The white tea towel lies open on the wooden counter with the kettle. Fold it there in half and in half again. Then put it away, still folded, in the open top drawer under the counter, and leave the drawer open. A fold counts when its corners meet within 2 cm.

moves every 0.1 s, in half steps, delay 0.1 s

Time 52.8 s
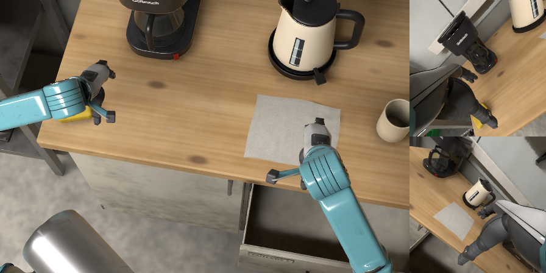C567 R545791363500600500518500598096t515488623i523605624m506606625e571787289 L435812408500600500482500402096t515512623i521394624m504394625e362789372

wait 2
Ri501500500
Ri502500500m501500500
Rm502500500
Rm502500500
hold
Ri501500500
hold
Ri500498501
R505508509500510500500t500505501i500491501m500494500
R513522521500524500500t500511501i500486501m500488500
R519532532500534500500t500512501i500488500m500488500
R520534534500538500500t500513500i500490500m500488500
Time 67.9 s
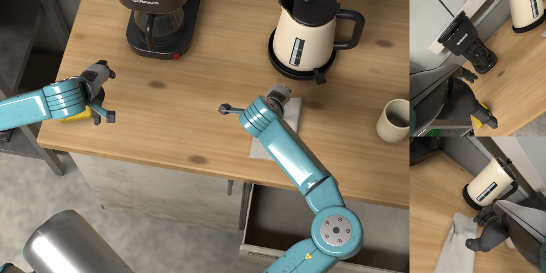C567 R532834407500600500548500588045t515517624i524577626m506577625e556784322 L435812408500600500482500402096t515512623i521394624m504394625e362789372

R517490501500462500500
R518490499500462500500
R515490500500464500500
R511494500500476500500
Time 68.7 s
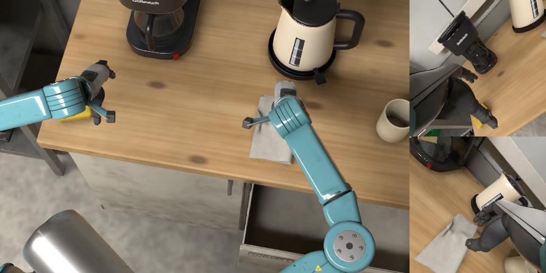C567 R537831407500600500515500599045t515517624i524577626m506577625e561787315 L435812408500600500482500402096t515512623i521394624m504394625e362789372

R502564496500498500500
R502582496
R502580496499498502500
R501566498
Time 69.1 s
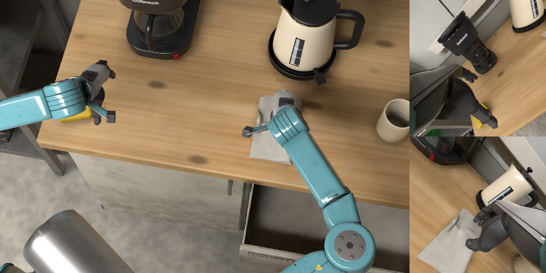C567 R537844407500600500514500599045t515517624i524577626m506577625e562790315 L435812408500600500482500402096t515512623i521394624m504394625e362790372

R503550499
R500540500
R500532500
R500520500
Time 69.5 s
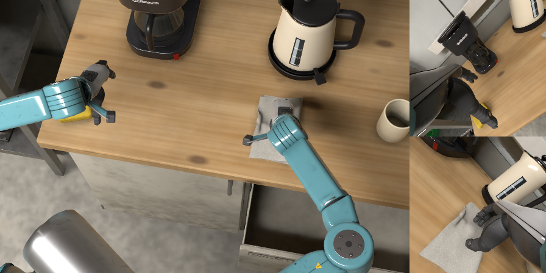C567 R537854407499600500514500599045t515517624i524577626m506577625e562794316 L435812408500600500482500402096t515512623i521394624m504394625e362789372

hold
hold
Rt500503500i500497500m500498500
Rt500505500i500495500m500496500
Ri500495500
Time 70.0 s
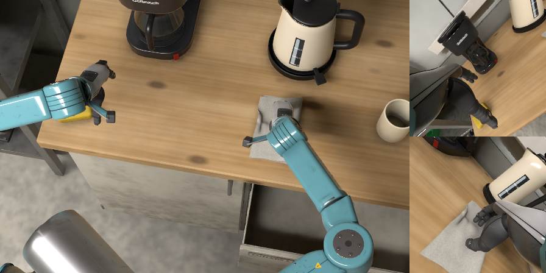C567 R537856407500600500514500599043t515518624i524575625m506576625e562795316 L435812408500600500482500402096t515512623i521394624m504394625e362790372

Rt500504500i500495500m500496500
Rt500503500i500495500m500496500
Rt500503500i500495500m500496500
Rt500503500i500494500m500496500
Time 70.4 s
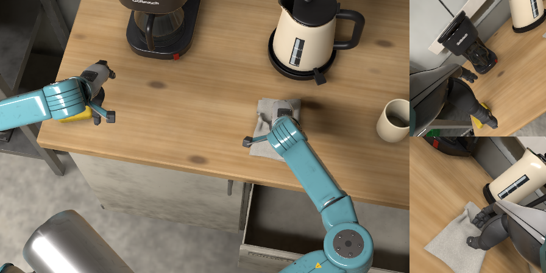C567 R537856407500600500514500599032t515523624i524569625m506571625e562795316 L435812408500600500482500402096t515512623i521394624m504394625e362790372

Rt500503500i500494500m500496500
Rt500504500i500494500m500496500
Rt500504500i500494500m500496500
Rt500504500i500494500m500496500
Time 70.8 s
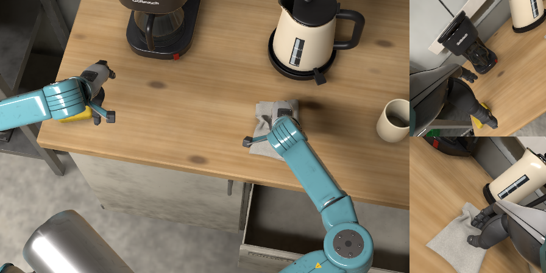C567 R537856407500600500514500599023t515526624i524562626m506566625e562795316 L435812408500600500482500402096t515512623i521394624m504394625e362790372

Rt500504500i500494500m500496500
Rt500504500i500494499m500496500
Rt500504500i500494499m500496500
Rt500504500i499495500m500496500
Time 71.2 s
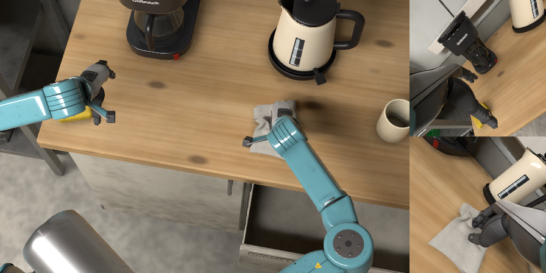C567 R537856407500600500514500599012t515531624i524555625m506561625e562795316 L435812408500600500482500402096t515512623i521394624m504394625e362790372

Rt500505500i499496500m500496500
R500502500t500505500i500495499m500496500
Rt500505500i500495499m500496500
Rt500506500m500496500
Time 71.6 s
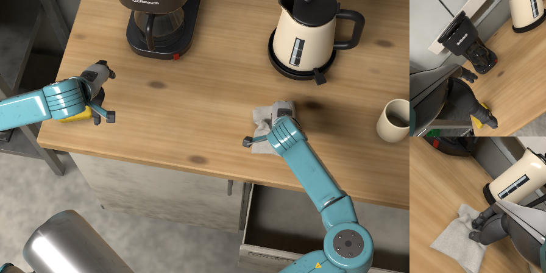C567 R537856407500600500514500599003t515535625i524550625m506556625e562795316 L435812408500600500482500402096t515512623i521394624m504394625e362790372

Rt500507499m500496500
Rt500503499m500495500
Rm500495500
Rm500495500
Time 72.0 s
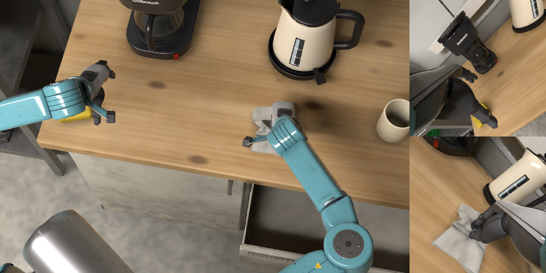C567 R537856407500600500514500599000t515535625i525549625m506552626e562795316 L435812408500600500482500402096t515512623i521394624m504394625e362790372

Rt501506499m500499499
Rt501510497i498496498m500498498
Rt501514496i498494498m500497497
R500498500498500499500t502514495i498493497m500496497
R499474497494500500500
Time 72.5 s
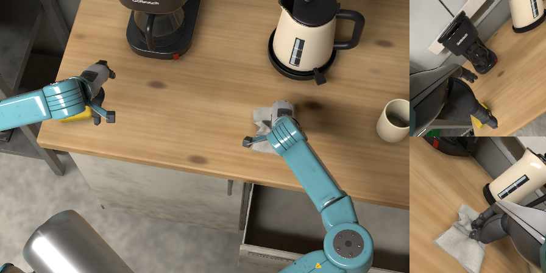C567 R537856407500600500514500599000t514537625i524549625m506550625e562795316 L435812408500600500482500402096t515512623i521394624m504394625e362790372

R499448493488500502500
R497434486484500502500i497494498
R494436478480500502500e490462504
R492444466472500504500
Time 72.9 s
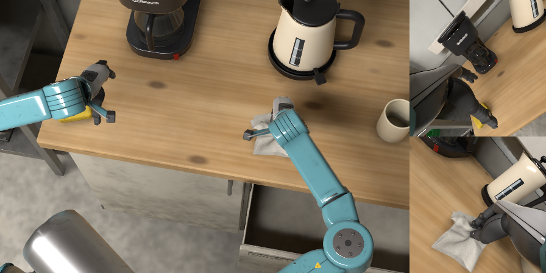C567 R537847405499600493514507599000t515538624i525548625m507550624e561792316 L435812408500600500482500402096t515512623i521394624m504394625e362790372

R490452455465500505500
R490460450461500506500
R491470459461500506500
R499494497471500503500
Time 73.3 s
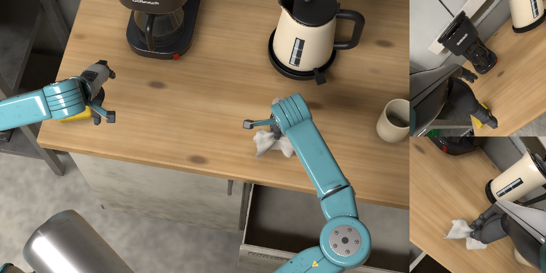C567 R535837395496595470514530594000t515538624i525548625m507550624e559785318 L435812408500600500482500402096t515512623i521394624m504394625e362789372

R507520535482500501500
R510536554490500502500
R509538556495500502500
R509538551
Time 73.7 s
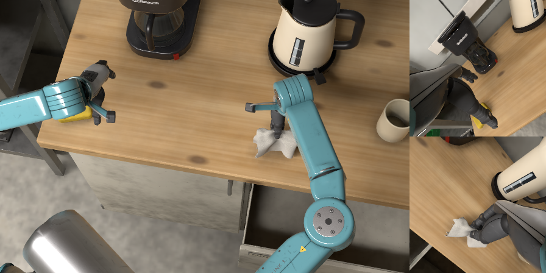C567 R535839399493590456513544589000t515538624i525548625m507550624e552786328 L435812408500600500482500402096t515512623i521394624m504394625e362790372

R509540547503500499500
R510540543
R509538541503500497500
R506536537505500498500
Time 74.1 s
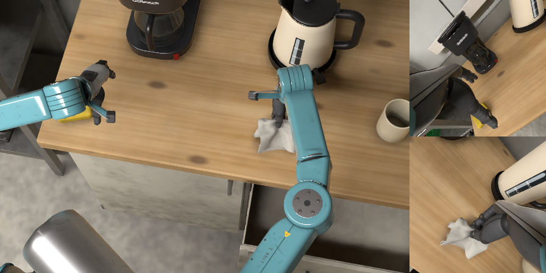C567 R537847409493589456512545589000t515538624i525548625m507550624e543792337 L435812408500600500482500402096t515512623i521394624m504394625e362789372

R506532533
R505518519
hold
R502500501
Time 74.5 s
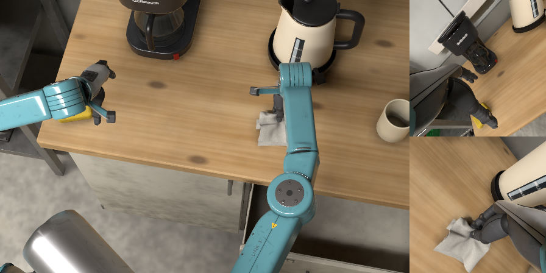C567 R538853415493590458513543589000t515538624i525548625m507550624e536797342 L435812408500600500482500402096t515512623i521394624m504394625e362789372

hold
R500502500501500498500
hold
hold
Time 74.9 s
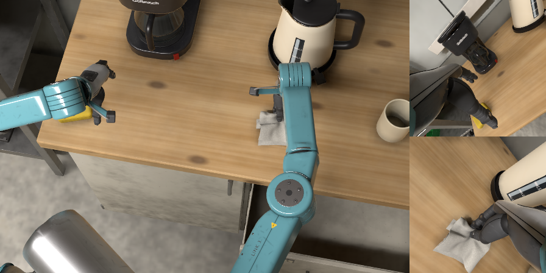C567 R539853415494591458513542590000t515538624i525548625m507550624e537797342 L435812408500600500482500402096t515512623i521394624m504394625e362789372

hold
Rt501510497i498496498m499498499
Rt501501499i501508502m500506500
Rt501490500i500517501m500516501
Rt501486501i500515500m500517501
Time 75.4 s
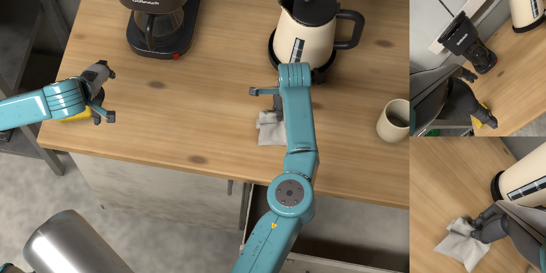C567 R539853415494591458513542590000t515539624i525552626m507554624e537797342 L435812408500600500482500402096t515512623i521394624m504394625e362790372

Rt500487501i499514500m500513501
Ri499508499
Rm500502500
hold
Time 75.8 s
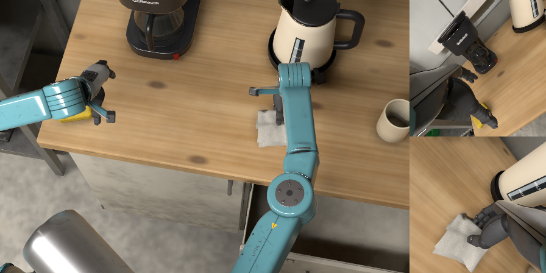C567 R539853415494591458513542590029t515525625i524568625m507569626e537797342 L435812408500600500482500402096t515512623i521394624m504394625e362790372

hold
hold
R501488503504500500500
R501470503513500499500
R501458503523500497500t500497500i500503501m500503500
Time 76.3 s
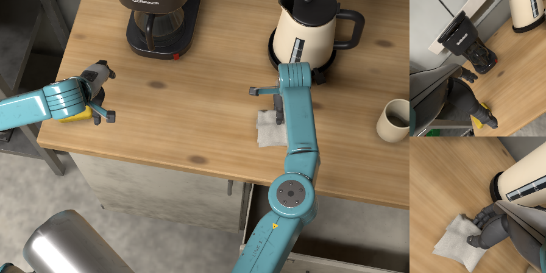C567 R539851416495592460513540591030t515524625i524569625m507570626e537796342 L435812408500600500482500402096t515512623i521394624m504394625e362790372

R501456498526500495500
R500456496528502496500
R499456493532504496500i500501500e551470445
R499458491535506495500e548472442
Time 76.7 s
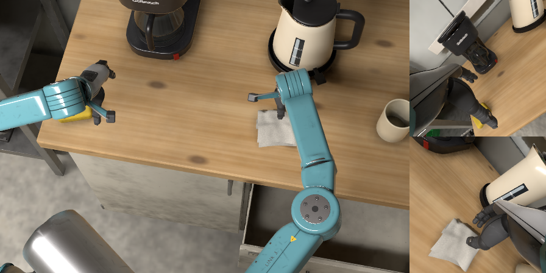C567 R539842416497598479515522596036t515522625i524572626m507572626e548790333 L435812408500600500482500402096t515512623i521394624m504394625e362790372

R498458488535506495500e542478446
R498470490525504497500e529488460
R497484497513502499500
hold
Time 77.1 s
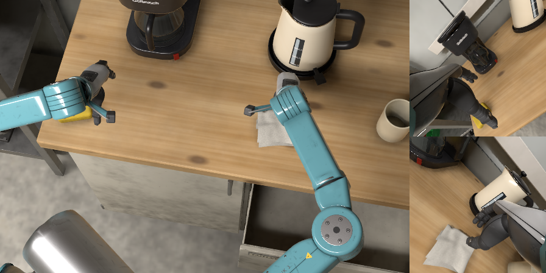C567 R539835415500600500519500598036t515521625i524572626m507572626e556786322 L435812408500600500482500402096t515512623i521394624m504394625e362790372

hold
hold
R501528507496490500500
R500556515493480501500
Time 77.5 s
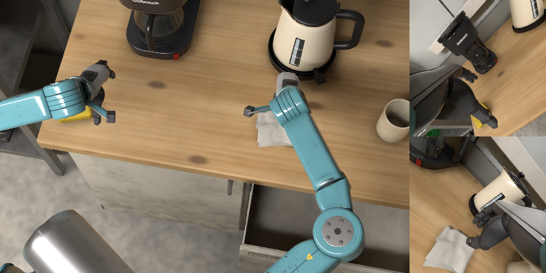C567 R538835415500600500518500598036t515521625i524572626m507572626e557785321 L435812408500600500482500402096t515512623i521394624m504394625e362790372

R499570519493474501500
R499566519494476500500
R499550513496484500500
R500538506
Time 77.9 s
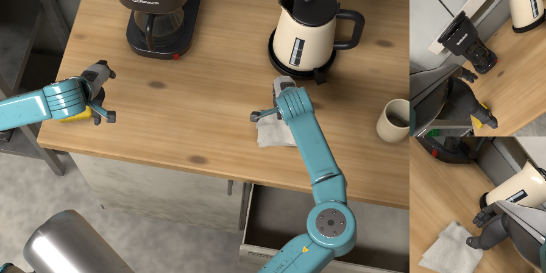C567 R538849419500600495502505600036t515521625i524572626m507572626e555792326 L435812408500600500482500402096t515512623i521394624m504394625e362790372

R499530502
R500526500
R500516500
hold
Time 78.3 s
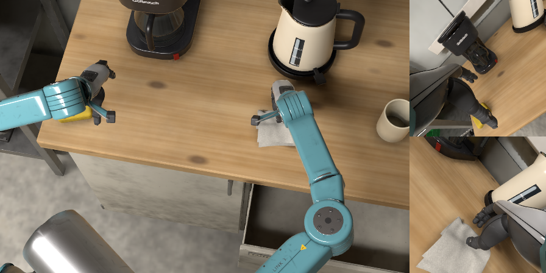C567 R538855419500600494500506600036t515521625i524572626m507572626e554796327 L435812408500600500482500402096t515512623i521394624m504394625e362790372

hold
Rt500504500i500496500m500497500
Rt500506500i500494500m500494500
Rt500506500i500494500
Rt500505500i500494500m500494500
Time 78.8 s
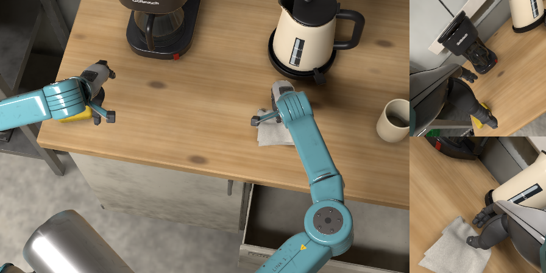C567 R538855419500600495501505600030t515524625i524569626m507570626e554796327 L435812408500600500482500402096t515512623i521394624m504394625e362790372

Rt500505500i500494500m500494500
Rt500505500i500493500m500494500
Rt500505500i500493500m500494500
Rt500505500i500493500m500494500
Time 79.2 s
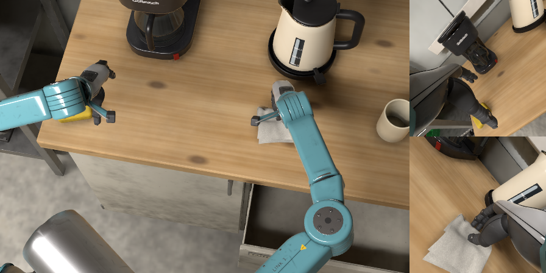C567 R538855419500600495501505600016t515530625i524561626m507562626e554796327 L435812408500600500482500402096t515512623i521394624m504394625e362790372

Rt500505500i500493500m500494500
Rt500506499i500493499m500494499
Rt500506500i500492499m500494500
Rt500505500m500494500
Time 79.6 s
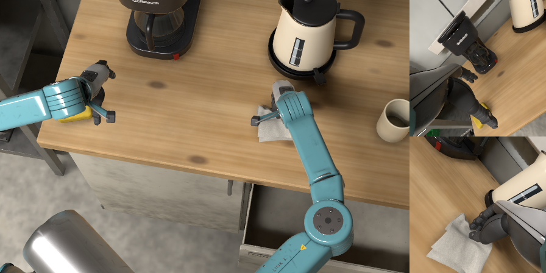C567 R538855419500600495501505600003t515536625i524553626m507555626e554796327 L435812408500600500482500402096t515512623i521394624m504394625e362790372

Rt500505500i499496499m500494500
Rt500508499m500495499
Rt500506498i499499499m499497498
Rt501510497i498496499m499495497
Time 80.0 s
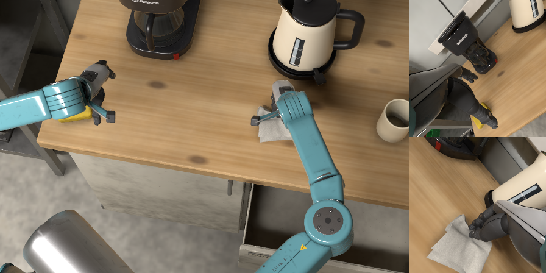C567 R538855419500600495501505600000t515538626i525550626m507550627e554796327 L435812408500600500482500402096t515512623i521394624m504394625e362790372

Rt501514495i498494498m499492496
Rt501515495i498493498m499492496
R500496500
R501472503
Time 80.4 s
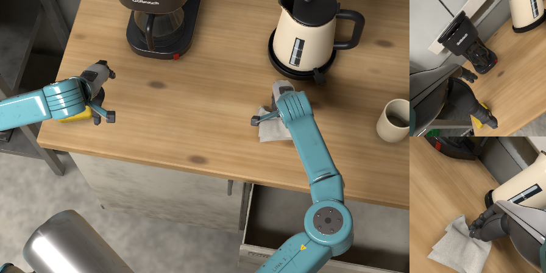C567 R538855419500600495501505600000t515539625i524549625m507550626e554796327 L435812408500600500482500402096t515512623i521394624m504394625e362790372

R501446507
R499430508498500499500
R498428506496500500500
R502428496487500499500
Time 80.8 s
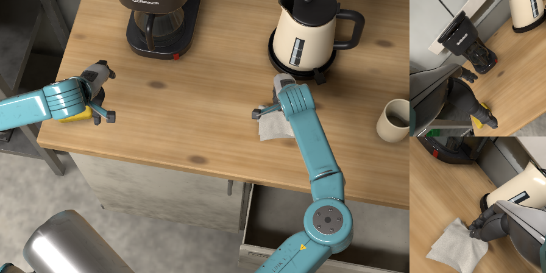C567 R538846420500600494500506600000t515539625i524549625m507550626e553792328 L435812408500600500482500402096t515512623i521394624m504394625e362790372

R500428485478500500500
R499440465471502501500
R497458449467504502500e481466509
R501476435463504500500e490472498
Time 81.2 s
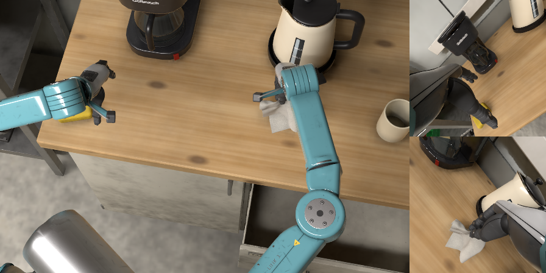C567 R538832416500598481501519598000t515539625i525549625m507550626e549786331 L435812408500600500482500402096t515512623i521394624m504394625e362790372

R500490426462506502500e500482494
R502498423462508502500e504490491
R502500427465508501500e506490492
R502500453476506501500
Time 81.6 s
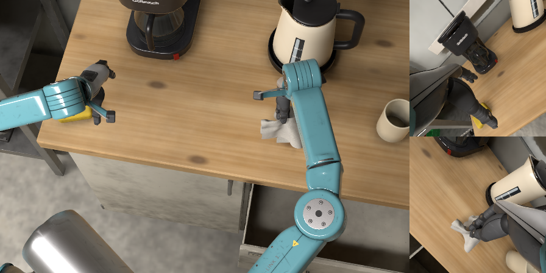C567 R538828401497590457504544590000t515539625i525549625m507550626e548782329 L435812408500600500482500402096t515512623i521394624m504394625e362789372

hold
hold
R498502499
hold
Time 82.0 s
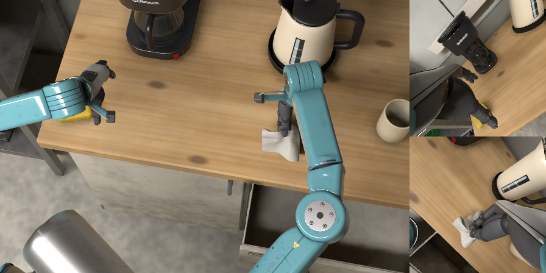C567 R538828394496585447507553585000t515539625i525549625m507550626e549781328 L435812408500600500482500402096t515512623i521394624m504394625e362789372

hold
hold
hold
hold
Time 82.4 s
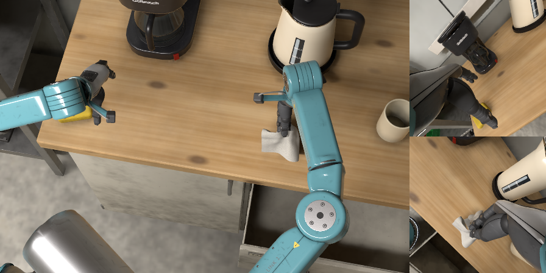C567 R538828394496585447507553585000t515539625i525549625m507550626e549781328 L435812408500600500482500402096t515512623i521394624m504394625e362789372

hold
hold
hold
hold
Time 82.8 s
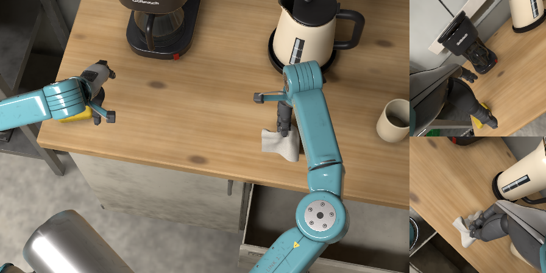C567 R538828394496585447507553585000t515539625i525549625m507550626e549781328 L435812408500600500482500402096t515512623i521394624m504394625e362789372

hold
hold
hold
hold
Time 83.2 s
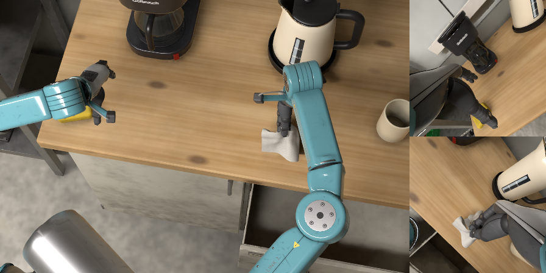C567 R538828394496585447507553585000t515539625i525549625m507550626e549781328 L435812408500600500482500402096t515512623i521394624m504394625e362789372

hold
hold
hold
Li501500500m501500500
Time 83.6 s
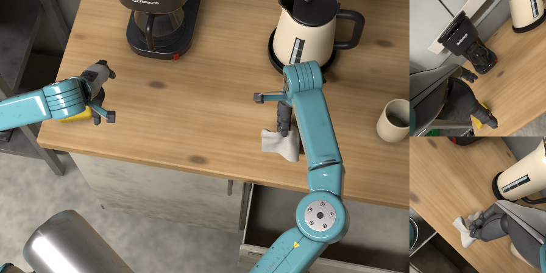C567 R538828394496585447507553585000t515539625i525549625m507550626e549781328 L435812408500600500482500402096t515512623i521394624m504394625e362789372

Li502500500
Li502500500m502500500
hold
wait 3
R484466496513504499500 L505500493497500486500t500498501i501505501m500502500
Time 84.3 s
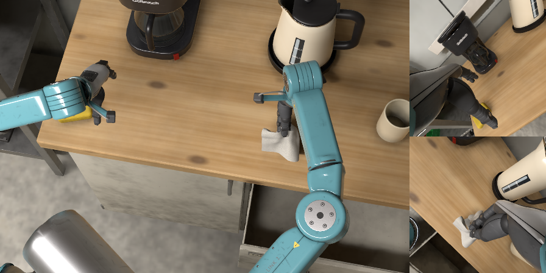C567 R538828394496585447507553585000t515539625i525549625m507550626e549781328 L435812408500600500482500402096t515512623i523394624m506394625e362789372

R468430489528508496500t502520493i497492497m498490495 L509502489495500470500t500493501i501511501m500508500
R457412484535510495500t503524490i496490495m498488493 L509504482494500463500t500488501i500514501m500512500
R452416485532512496500t503524490i496490496 L509504482492500462500t500487501i500512500m500512500
R445424486531510498500t503524490 L512506486492500462500i500511500m500512500
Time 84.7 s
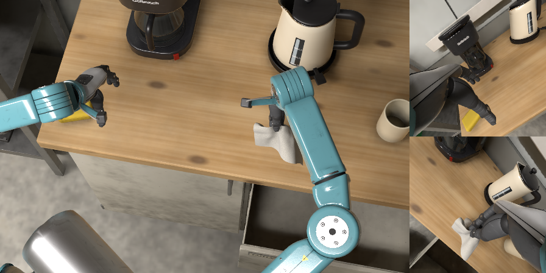C567 R531814393496593464513536593000t514540625i524549625m505550626e553776321 L437812405520598497482500402084t515504624i524408626m506404625e358794372

R434432486529506497500 L510506487492500462500i500511500m500512500
R423440483528502496500 L511506485494500463500t500497498i500510500m500512500
R414448484526500495500e486464486 L511506485494500463500t500492499i500505500m500510500
R410452487526500495500e480462492 L512506486494500463500t500490500i500503500m500505500
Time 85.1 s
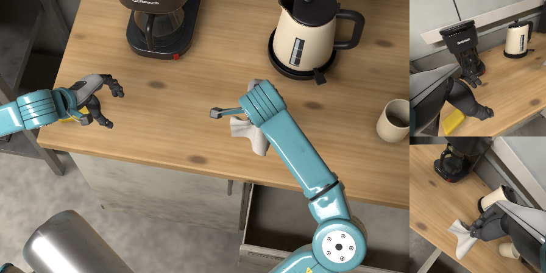C567 R517801390497599485517515597000t514540625i523549625m506550626e554769315 L441813402546589492482500402060t515495625i524421626m506419625e350802370

R410454487526500495500e474460496 L511506485492498462500t500499500m500501500
R411454485526500495500 L511508483492500462500t500496500i500505499m500503499
R417458485525500497500 L513508484492500462500t500499500i500501500m500501500e470538479
R446472491516500498500 L513508484494500463500t500495500
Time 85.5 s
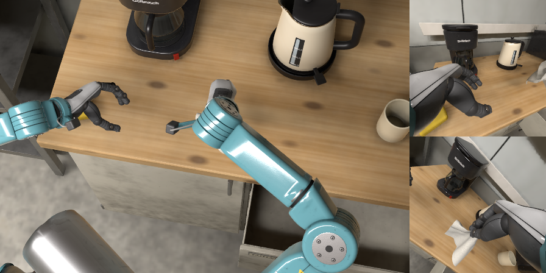C567 R499791388501600504517496598000t514540625i523548625m506550626e548761314 L444814399568573488482500402050t515488624i524425625m506423625e344812366

L512508486492500466500i499500500m500501500
L508506490496500479500t500489499i499505499m500505499
Lt500498500i500500499m500501500
Li501498500m500498500
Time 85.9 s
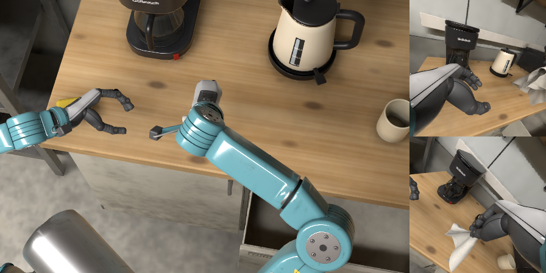C567 R494789387502600509517491598000t514540625i523548625m506549626e545758314 L447814396580558486483500402040t515481624i523427625m506426625e339819362

R500500500
hold
hold
hold
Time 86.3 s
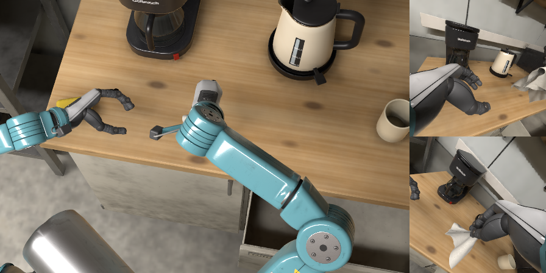C567 R494789387501600508517491598000t514540625i523548625m506549626e546758314 L447814396580558486482500402045t515483624i524424625m506423625e339819362

hold
hold
hold
hold
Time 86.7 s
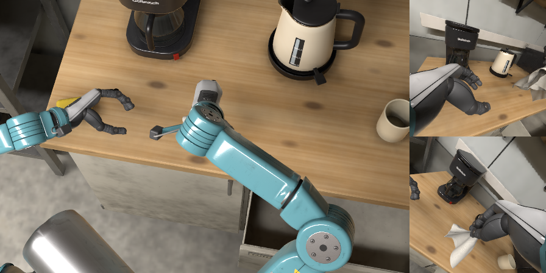C567 R494789387502600508517491598000t514540625i523548625m506549626e545758314 L447814396580558486482500402045t515483624i524424625m506423625e339819362

hold
hold
hold
hold
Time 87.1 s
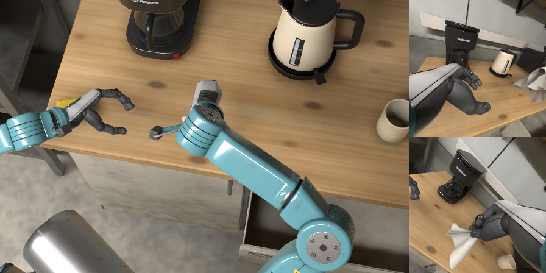C567 R494789387502600508517491598000t514540625i523548625m506549626e545758314 L447814396580558486482500402045t515483624i524424625m506423625e339819362

hold
hold
hold
hold
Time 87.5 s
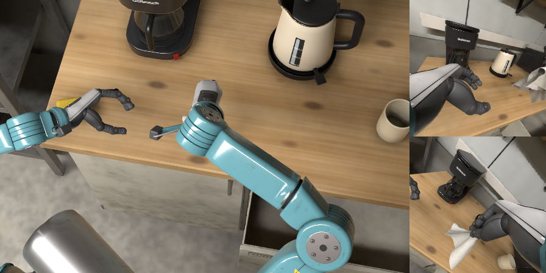C567 R494789387502600508517491598000t514540625i523548625m506549626e545758314 L447814396580558486482500402045t515483624i524424625m506423625e339819362

hold
hold
hold
hold
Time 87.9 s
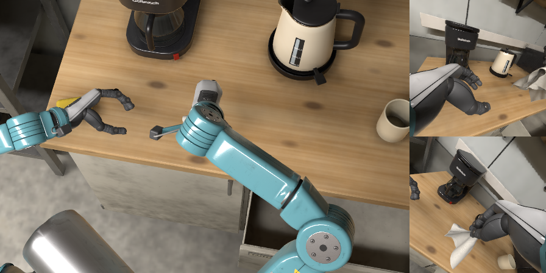C567 R494789387502600508517491598000t514540625i523548625m506549626e545758314 L447814396580558486482500402045t515483624i524424625m506423625e339819362

hold
hold
hold
hold
